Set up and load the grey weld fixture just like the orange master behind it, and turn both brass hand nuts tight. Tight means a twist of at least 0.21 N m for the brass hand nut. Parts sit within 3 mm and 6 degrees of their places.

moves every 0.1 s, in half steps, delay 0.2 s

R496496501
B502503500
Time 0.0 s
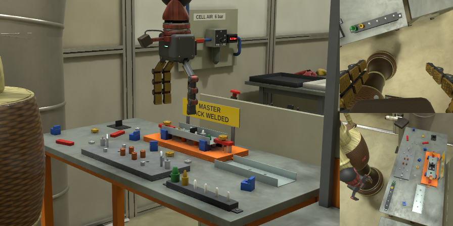C512 R503566566499600500546501411132e429421573

B507512500
R498498504 B514523500
B521534500
B527544500
B531551500
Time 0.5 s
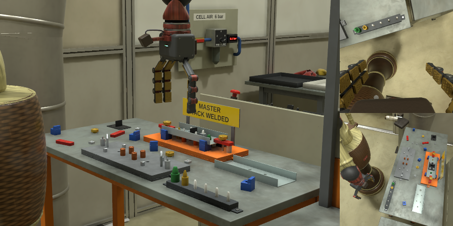C512 R503566575499600501546501411132e430421583

B533555500
B534555500
B533554500
B530549500
B526542500
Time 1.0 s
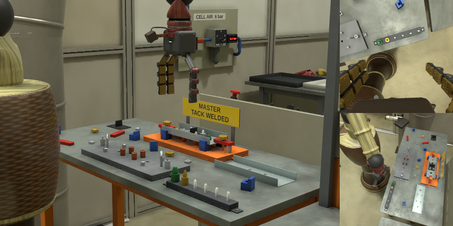C512 R505566608499600500546501411132e432421615

B520532500
B513521500
B506510500
hold
hold
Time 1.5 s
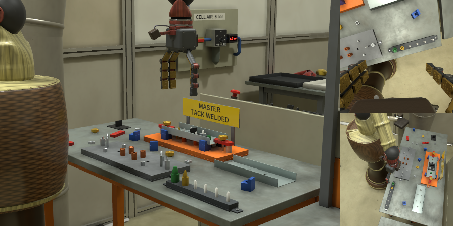C512 R506566626499600500546500411132e433421632

hold
hold
hold
hold
hold
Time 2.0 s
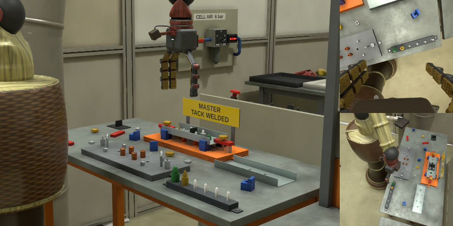C512 R506566625499600500546501411132e433421632

hold
R497498499
R497504502e507512503
R497518502e506524501
R497534502e506538501
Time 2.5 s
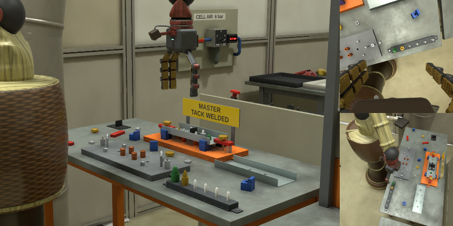C512 R506566625499600501546501411132e433421632

R496546501e510548500
R497548499e510550500
R497544499e508548502
R498540501e506546501
R497538502e504546502
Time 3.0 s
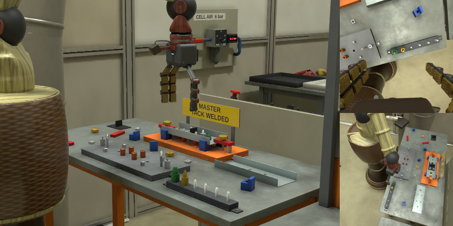C512 R506578625499600500546501411132e434432632

R497540502e506546501
R496538501e506544501
R497536499e506544501
R497536499e504544502
R498536501e504544502
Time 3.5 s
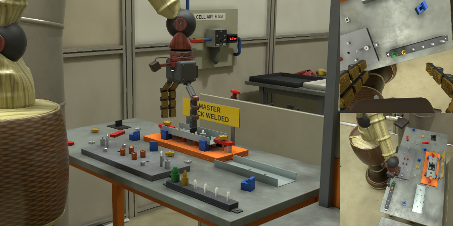C512 R506589625499600500546501411132e434443632

R497530502e501540502
R498516501e497530502
hold
hold
hold
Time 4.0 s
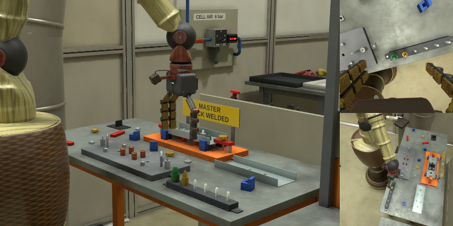C512 R506596625499600500546501411132e433451632

hold
hold
R488516503500522500460
R479534505500548500460
R476544507500566500460
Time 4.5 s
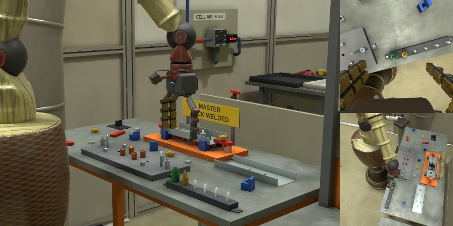C512 R506597625499600501541501409132e434451632

R483540504499570498500
R488540503500552500500
R494538502500530500500
R496528501
R496514501500502500460
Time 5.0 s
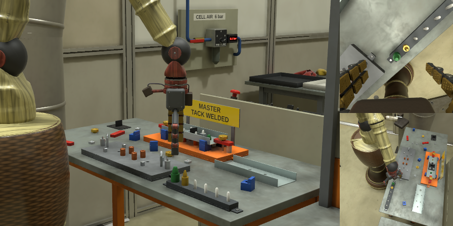C512 R503608626499600501493501400130e439456632

R496502501501500497460
R496498501501500497460
R496496501500500500460
R498496501500500500460
R500496500500500500460
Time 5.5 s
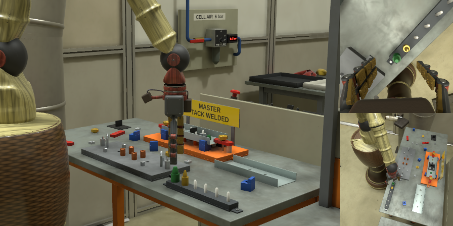C512 R502611626499600501492501400090e440457631

R498496501500500500460
R498496501500500500464
hold
hold
hold
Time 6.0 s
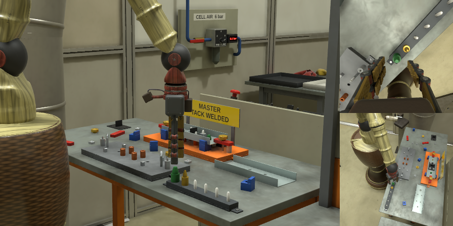C512 R502611626499600501492501400047e440457631

hold
R496496501
R494494502
hold
hold
hold
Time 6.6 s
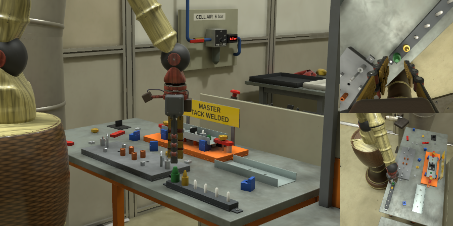C512 R502610626499600501492501400038e440457632

R501508497
R502522496
R501540497
R500548500499500498500
R498546501
R497538502
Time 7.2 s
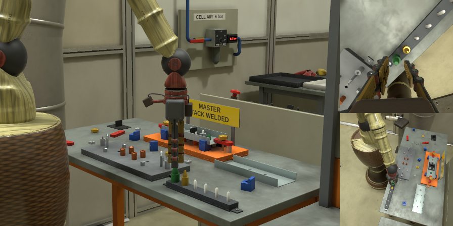C512 R503617625499600501492501400038e445461631

R496524501
R496514501
R497504499
hold
hold
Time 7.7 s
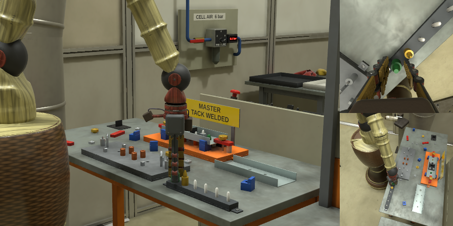C512 R503625626499600501492501400038e449466631

hold
R498498501500500500482
hold
hold
hold
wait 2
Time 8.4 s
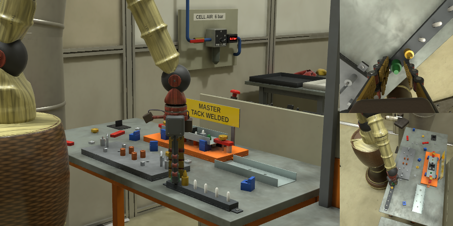C512 R503625625499600501492501400032e449466631

hold
hold
R497480502500500500494
R497454502
R498432501
R496428501
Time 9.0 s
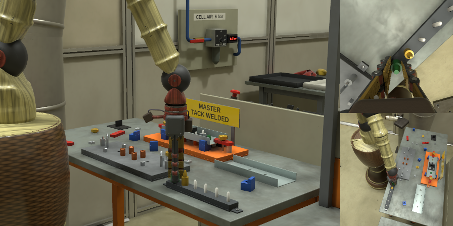C512 R503623626499600501492501400025e446463631

R497442499
R498462501
R498480501
hold
hold
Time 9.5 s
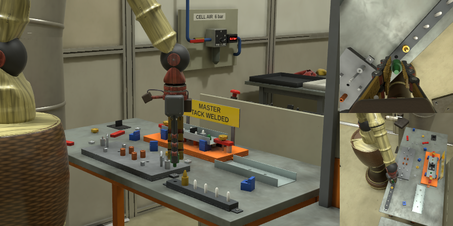C512 R502610626499600501492501400025e439457632

hold
R478494542500506500500
R457492587500516500500
R443492619499530498500
R440492625500542500500
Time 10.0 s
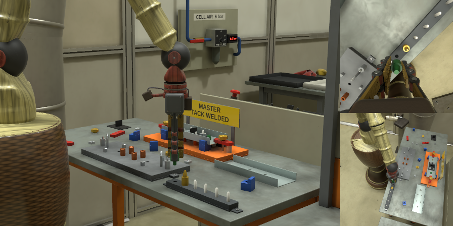C512 R500610631499600501488501401025e437455636

R440496625503546501500
R444502620504546502500
R449512610503540501500
R456524595503532501500
R469536565503520501500
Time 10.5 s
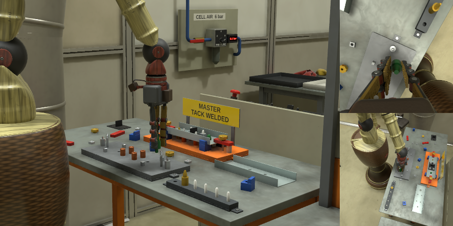C512 R486609662500600499454499411025e430452651

R481542532
R492532510
R500516500
R499504496
hold
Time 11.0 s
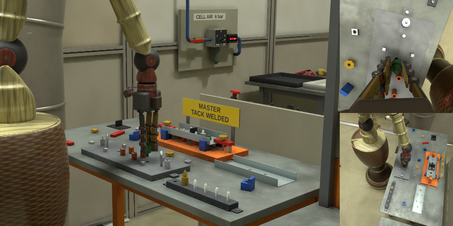C512 R480618675500600500443500418025e433457657

hold
hold
hold
hold
hold
R501496497
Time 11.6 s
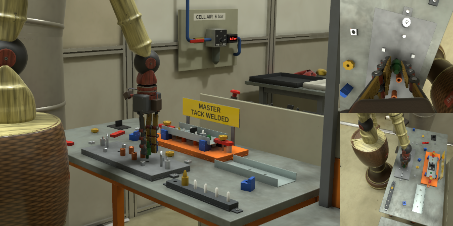C512 R480619674500600500444500417025e433457657

hold
hold
hold
R498504497502500499500
R499510496
R499512496
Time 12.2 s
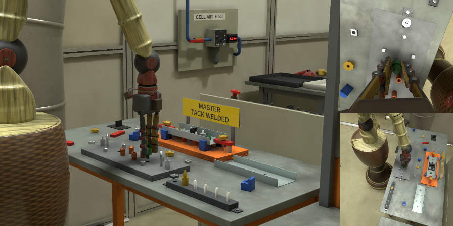C512 R480619674500600501443501417025e434458657

R501506497
R499504498
R497506499
R499510498
R501514497
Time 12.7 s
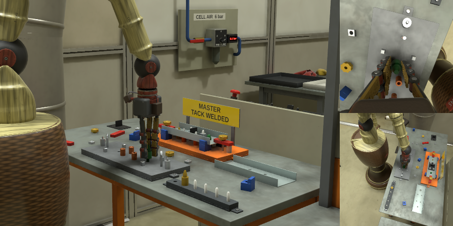C512 R480622674500600501444501417025e436459658

R501512497
R499508498
hold
hold
R501502497501500502514
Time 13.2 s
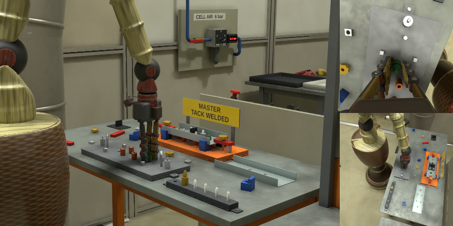C512 R480625674500600501443501418025e438461658

R501502497501500502507
hold
hold
R496498498
hold
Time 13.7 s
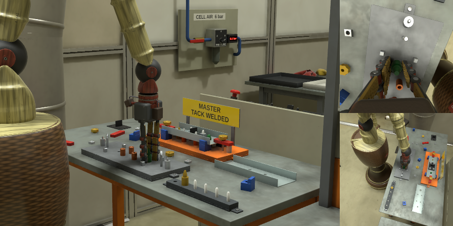C512 R481626674499600501443501418032e439462658

R496472498
R499428498
R507396486
R517392462
R533418432500500500500
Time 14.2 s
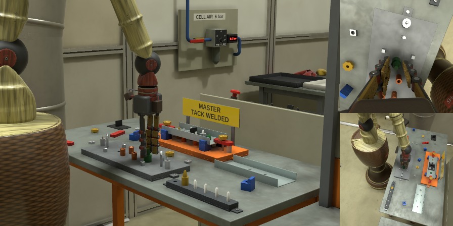C512 R481614673500600501443501418032e430454655

R552454402
R563486383
R566500376
R563502375
R560502375
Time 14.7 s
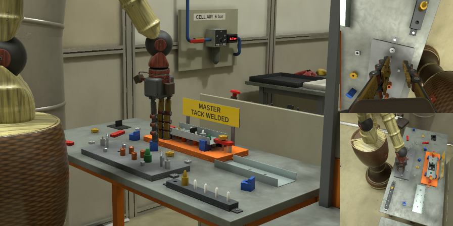C512 R494604649499600502444502417032e430451642

R556508380
R553516392496502498500
R541524417
R525532447
R509530474
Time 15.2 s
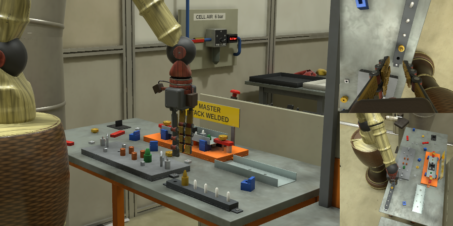C512 R508607621499600502443502418032e441457629

R502518492
R499506498
hold
hold
hold
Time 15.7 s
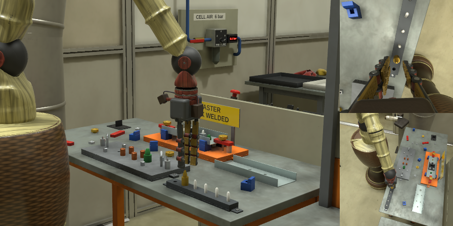C512 R510612617500600501443501418032e445461627

hold
hold
R495496503
hold
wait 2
R498522501
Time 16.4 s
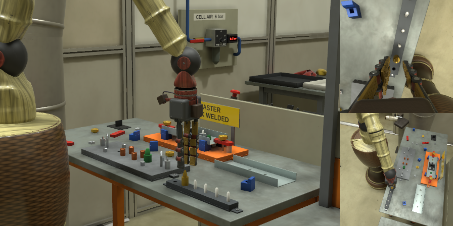C512 R509612618500600501443501418032e444461627

R498548501
R496558501
R500544500
R497528499
R494516502
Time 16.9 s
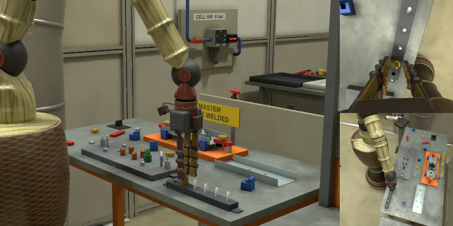C512 R510623618500600501443501418032e450467626

R494506502
hold
hold
R498496501500500500482
hold
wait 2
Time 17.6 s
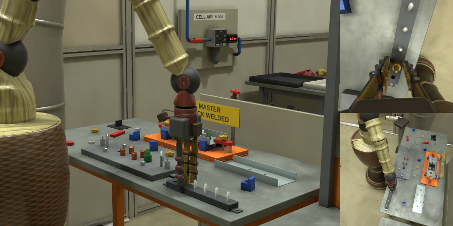C512 R509625618500600501443501418032e452468626

hold
hold
hold
hold
R497492499500500500495
R497468499
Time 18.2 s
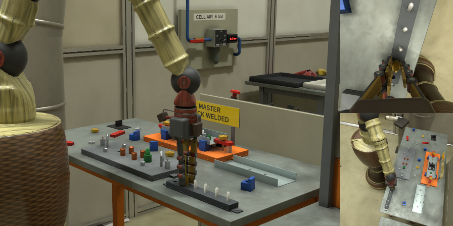C512 R509625618500600501443501418018e452468626

R498442501
R498430501
R496436501
R497452499
R500470500
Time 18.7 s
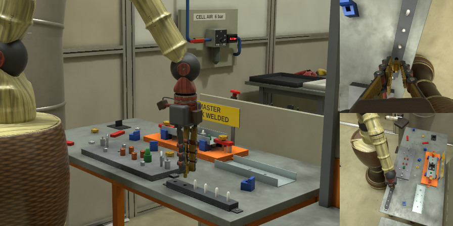C512 R509613618500600501443501418018e445461627

R498486501
hold
hold
R474496537
R449496575
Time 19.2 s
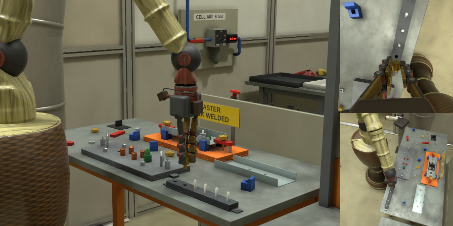C512 R509610618500600501443501418018e443459627

R433498601
R430498608
R427500607
R427502607
R429500606503500501500
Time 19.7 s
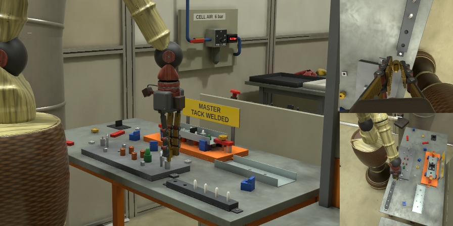C512 R494610641500600500443500418018e435454639

R430500608
R430500608
R429500609
R430500608
R429500606
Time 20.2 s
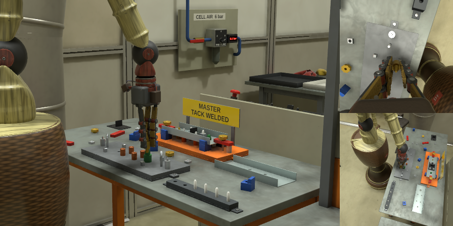C512 R477611669501600500443500418018e425451653

R431502605
R431506605
R437512596
R446516580
R463524552
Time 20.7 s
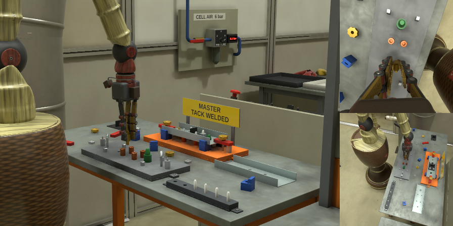C512 R459613697501600500443500418018e418452667

R480528528
R492524510504500499500
R498512501
R499502498
hold
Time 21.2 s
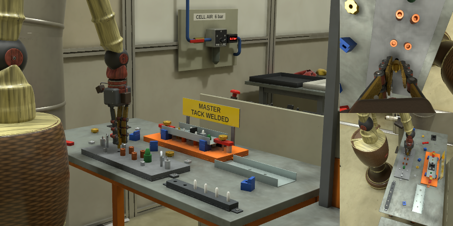C512 R454619705501600501443502418018e419456673

hold
hold
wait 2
R501496494
hold
R501496494
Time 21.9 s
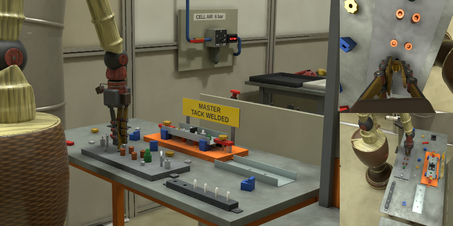C512 R454620705501600502443502418018e419456673

hold
hold
hold
R498502497
R498508497498500501500
R498510497
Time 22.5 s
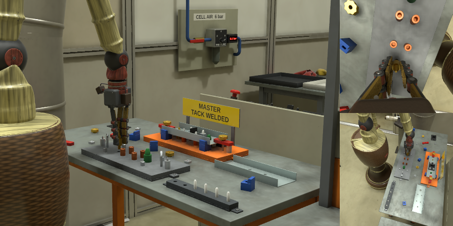C512 R454620704501600502443502418018e419456673

R499506498
R499504498
R499504498
R498510497
R499514496
